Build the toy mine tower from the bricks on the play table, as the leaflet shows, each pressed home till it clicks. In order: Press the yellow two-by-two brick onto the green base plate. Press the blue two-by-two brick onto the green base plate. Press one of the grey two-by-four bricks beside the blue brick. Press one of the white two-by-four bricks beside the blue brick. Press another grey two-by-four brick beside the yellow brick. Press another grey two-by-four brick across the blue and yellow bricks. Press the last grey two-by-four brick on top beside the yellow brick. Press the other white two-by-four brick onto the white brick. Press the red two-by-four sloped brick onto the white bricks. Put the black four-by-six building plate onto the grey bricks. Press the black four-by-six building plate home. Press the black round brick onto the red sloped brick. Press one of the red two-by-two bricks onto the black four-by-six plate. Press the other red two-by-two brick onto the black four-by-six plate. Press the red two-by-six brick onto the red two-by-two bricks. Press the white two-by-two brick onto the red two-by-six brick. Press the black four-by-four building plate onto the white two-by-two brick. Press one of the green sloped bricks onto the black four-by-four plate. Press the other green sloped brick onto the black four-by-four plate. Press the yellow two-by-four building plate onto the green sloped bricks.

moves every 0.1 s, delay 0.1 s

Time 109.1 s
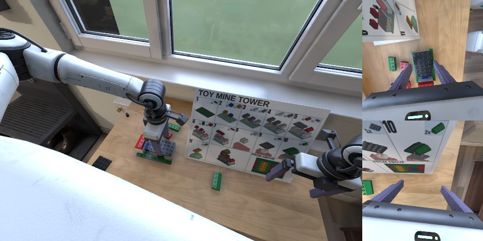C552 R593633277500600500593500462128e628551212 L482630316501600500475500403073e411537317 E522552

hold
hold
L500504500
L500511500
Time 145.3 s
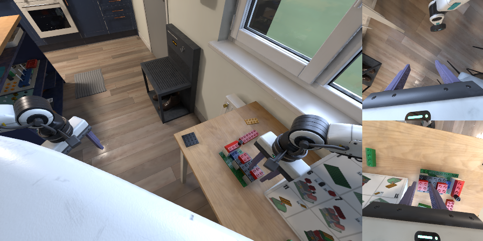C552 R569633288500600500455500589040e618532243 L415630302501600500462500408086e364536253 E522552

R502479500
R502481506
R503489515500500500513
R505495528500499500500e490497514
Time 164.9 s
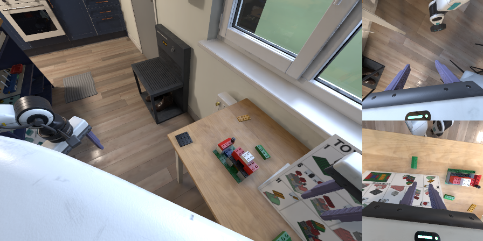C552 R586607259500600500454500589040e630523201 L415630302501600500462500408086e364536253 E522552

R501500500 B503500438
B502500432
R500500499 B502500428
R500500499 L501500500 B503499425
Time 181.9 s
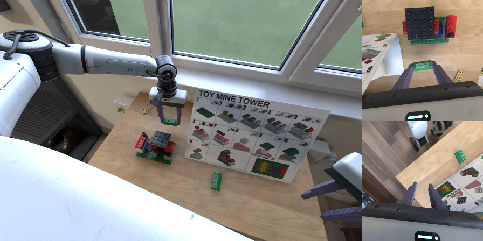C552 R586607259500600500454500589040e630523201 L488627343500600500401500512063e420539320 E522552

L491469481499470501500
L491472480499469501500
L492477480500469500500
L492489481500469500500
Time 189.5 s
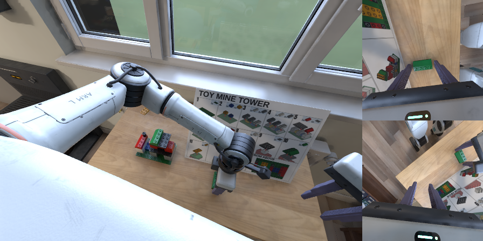C552 R586607259500600500454500589040e630523201 L534645285501600500470500405079e469554315 E522552

L500500500
L500500500500500500472
hold
hold
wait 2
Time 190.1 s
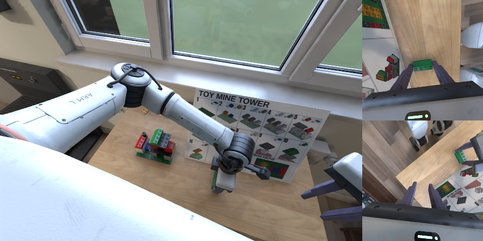C552 R586607259500600500454500589040e630523201 L534645285501600500470500405063e469554315 E522552

hold
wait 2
L498488501
L494475504
L484472513
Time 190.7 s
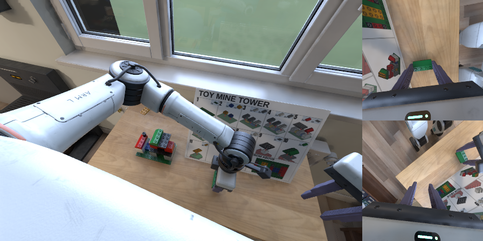C552 R586607259500600500454500589040e630523201 L534642285501600500470500405063e469553316 E522552

L474474521
L466474524
L461473524500499501500
L459474523
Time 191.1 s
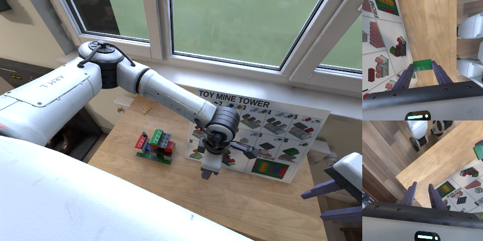C552 R586607259500600500454500589040e630523201 L521629294502600500470500405063e456545321 E522552

L459476523500499501500e453480503
L459477524e452479500
L460477526500499501500
L461476524
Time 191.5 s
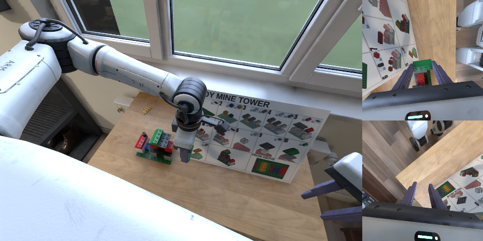C552 R586606259500600500454500589040e630522201 L503618305502600500471501404063e434535323 E522552

L464475521500499501500
L468481518
L475488515
L485497510
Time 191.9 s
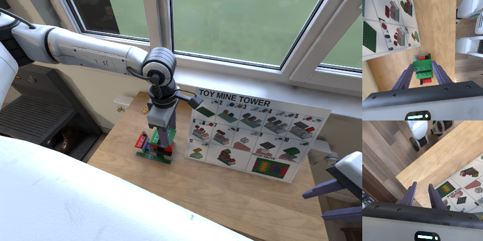C552 R586606259500600500454500589040e630522200 L488608314501600500472500404063e415530318 E522552

L494504505500499500500
L498505502
hold
hold
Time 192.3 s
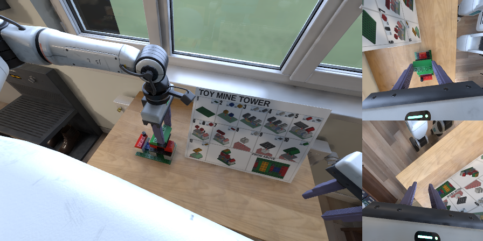C552 R586606259500600500454500589040e630522200 L485609316501600500473500404063e410530317 E522552

hold
L499508498
L498515497
L498513498
L499508499
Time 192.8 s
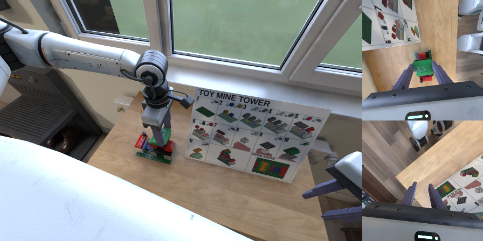C552 R586606259500600500454500589040e630522201 L485612316501600500473500404063e410532317 E522552

hold
L500501501
hold
hold
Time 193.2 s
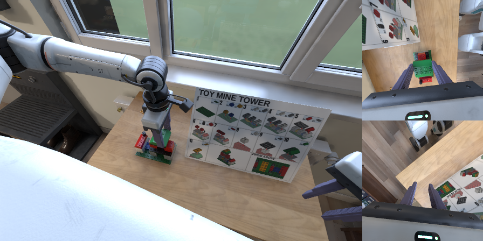C552 R586606259500600500454500589040e630522201 L484614316501600500473500404063e410533317 E522552

hold
L499500500
L498500500499501501500
L498501500
L499502500500500500500
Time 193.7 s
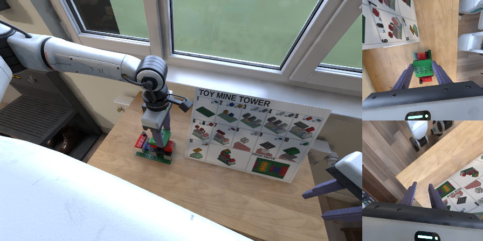C552 R586606259500600500454500589040e630522201 L484614316500600499472499404063e410533317 E522552

L500504499
L499506499
L499509499
L499513499
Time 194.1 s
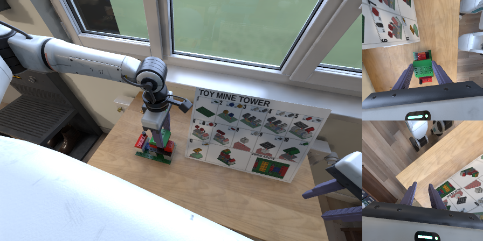C552 R586606259500600500454500589040e630523201 L484615316501600500473500404063e410533317 E522552

hold
L499510499
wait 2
L499506500
L499502500499500500514
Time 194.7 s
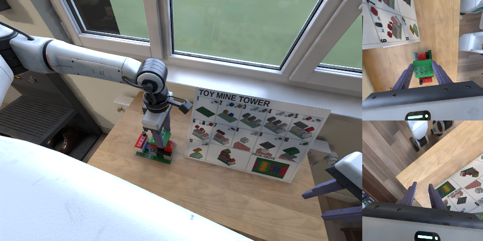C552 R586606259500600500454500589040e630523201 L484616316501600500473500404063e410533317 E522552

L499501500499500500510
hold
hold
L500499500
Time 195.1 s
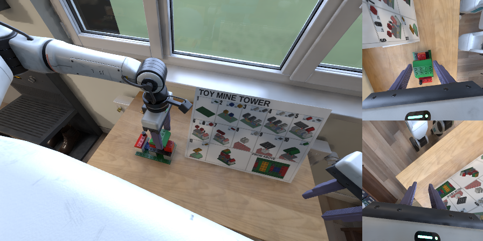C552 R586606259500600500454500589040e630522200 L484616316501600499473499404073e410533316 E522552

L500491500
L500483499
L500481500
L499483503500499500500
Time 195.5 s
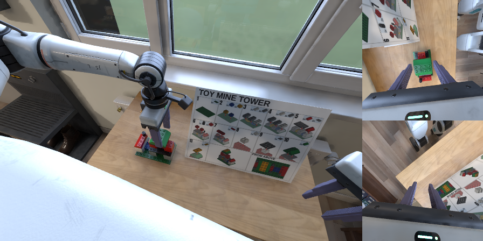C552 R586606259500600500454500589040e630522201 L484611315501600499473499404073e409532316 E522552

L494486511500494500500
L488489521500488500482
L482492532500481500500
L479496539500476500500e486496492
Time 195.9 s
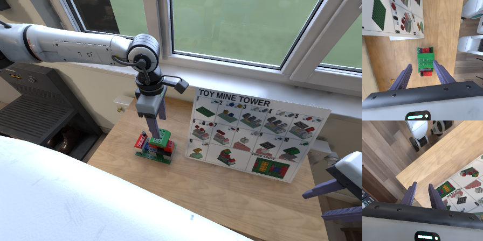C552 R586606259500600500454500589040e630522201 L480605322501600499486499401073e406530315 E522552

L478504543500474501500
L478512545501474501500
L480520544501475500500
L482525543501476500500
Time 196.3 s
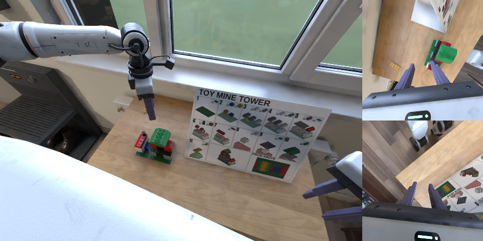C552 R586605259500600500454500589040e630522200 L470608342501600499525499403055e402530312 E522552

L482526542501477501500
L481525541501477501500
L480525540501476500500
L479526539501476500500
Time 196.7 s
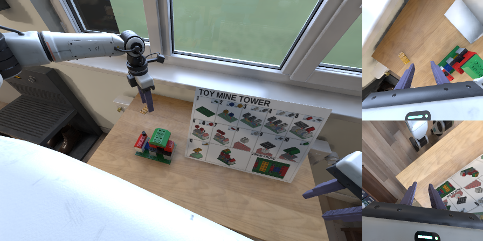C552 R586605259500600500454500589040e630522200 L462619360501600499559499419055e405534314 E522552

L481528537501478500500
L483530534502481500500
L488530526502486501500
L494528516501491501500
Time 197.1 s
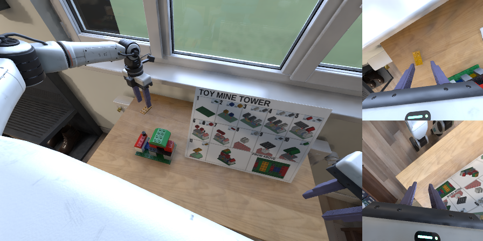C552 R586605259500600500454500589040e630522200 L453631376501600499581499442055e411541317 E522552

L499517508501496500500
L501506502
hold
hold
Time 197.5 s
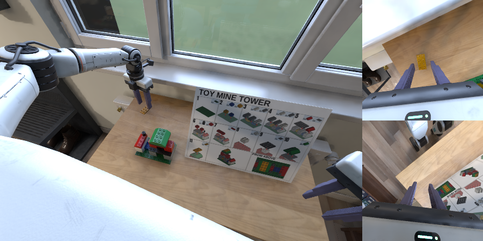C552 R586605259500600500454500589040e630522200 L453637379501600500585499447055e416545318 E522552

L499509501
L498518502500499500500
L498520502
L499517502
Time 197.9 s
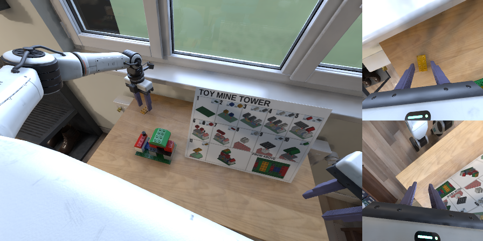C552 R586605259500600500454500589040e630522200 L452642379501600500585499447055e417547318 E522552

L500510500
hold
L500500500
L500500500500500500464
hold
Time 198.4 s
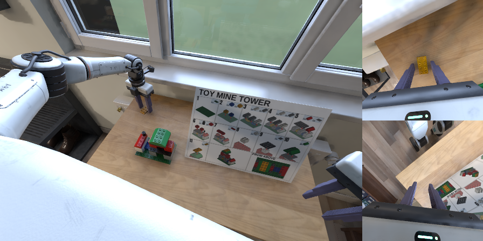C552 R586605259500600500454500589040e630522200 L452646380501600500585499447055e419550318 E522552

hold
hold
hold
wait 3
L500486499
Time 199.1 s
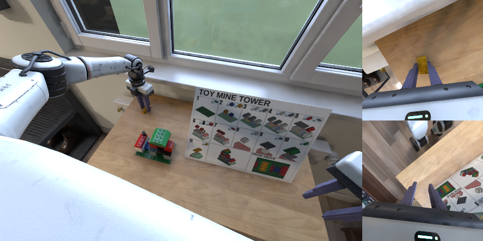C552 R586605259500600500454500589040e630522200 L452646380501600500585499447031e419550318 E522552

L502473496e488481499
L507468484500498500500
L513470471500496501500
L518471463500495500500
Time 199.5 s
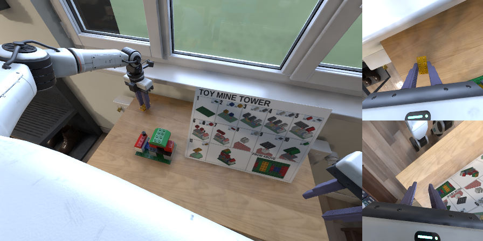C552 R586605259500600500454500589040e630522200 L453636376501600501586500448031e414543317 E522552

L521471459499495500500
L522471457498495500500
L521471456498495500500
L520472457499494500500
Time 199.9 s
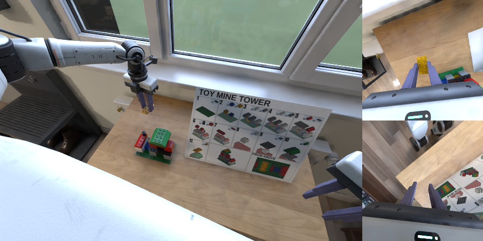C552 R586605259500600500454500589040e630522200 L462623359500600502589500455031e405536314 E522552

L519474458499494500500
L518474458498495500500
L517475458499495500500
L518485457499494500500e504492502
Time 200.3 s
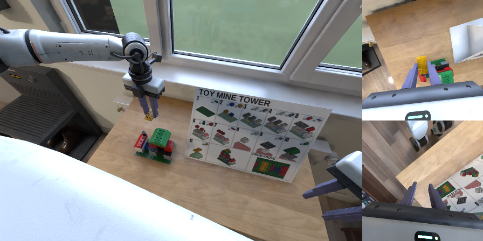C552 R586605259500600500454500589040e630522200 L470611340500600501593500463031e401531312 E522552

L520496456499494500500e509493505
L518503462499495500500e513500507
L514506471499497500500e511503506
L508508483
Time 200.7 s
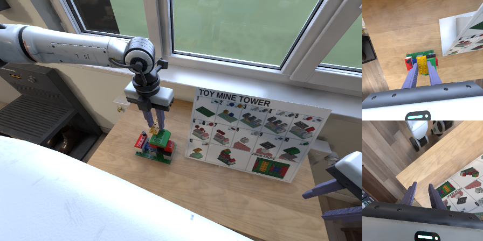C552 R586606259500600500454500589040e630523201 L478608322500600501596501471031e404530314 E522552

L503509492499499500500
hold
hold
L500500500
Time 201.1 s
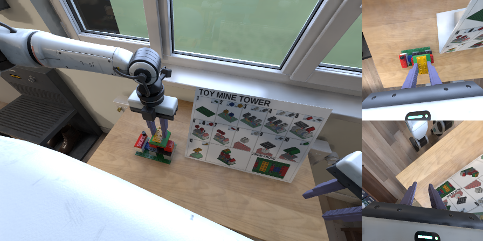C552 R586605259500600500454500589040e630522200 L480611317500600500596500473031e407530315 E522552

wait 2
L499500500
hold
L499500501
hold
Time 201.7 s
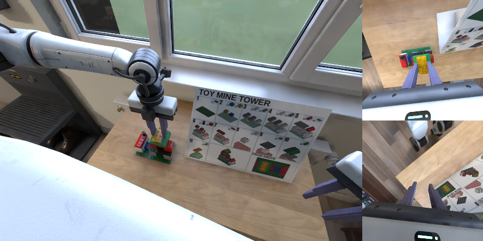C552 R586605259500600500454500589040e630522200 L480611317500600500596500472031e406530315 E522552

hold
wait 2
L500501499
L500503499500501499500
L500504500
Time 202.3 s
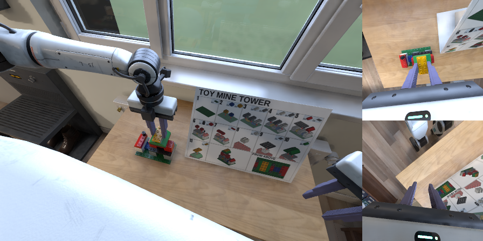C552 R586605259500600500454500589040e630522200 L480611317500600500596500472031e406530315 E522552

L499506500
L499509501
L498511501
L498511501
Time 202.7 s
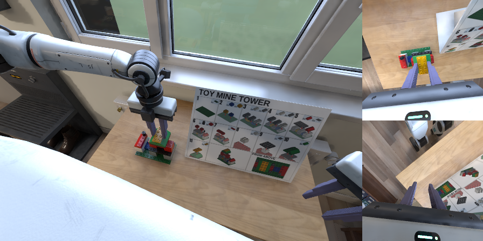C552 R586605259500600500454500589040e630522201 L480612317501600501596499472031e405531315 E522552

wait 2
L498505500
L498502500500500501514
L498501500500500501510
hold
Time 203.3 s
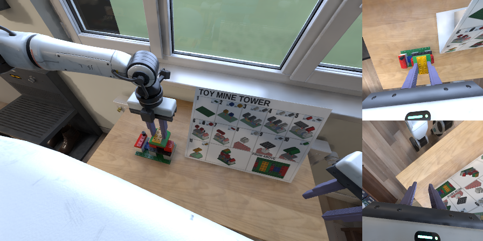C552 R586605259500600500454500589040e630522200 L480612317501600500596499472031e405531314 E522552

hold
L500498500
L500491500
L499484500
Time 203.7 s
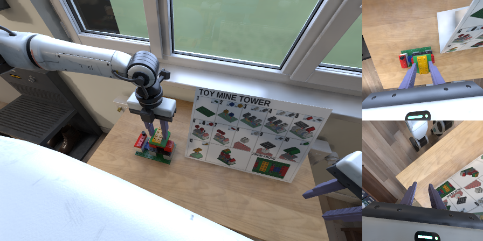C552 R586605259500600500454500589040e630522200 L479612317500600500596500472041e405531314 E522552

L496485504
L492490509
L482494520
L472495530
